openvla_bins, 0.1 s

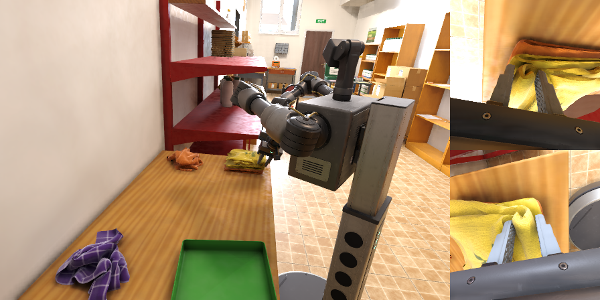R 208 17 1513, -35 87 35, 93 36 4, 30. L 195 66 1385, -30 68 67, -94 -33 -9, 30. Base. Camera 1414, 4 -93 -36

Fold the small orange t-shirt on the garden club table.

131 125 127 127 130 123 69 131 124 126 127 130 123 69 128 128 128
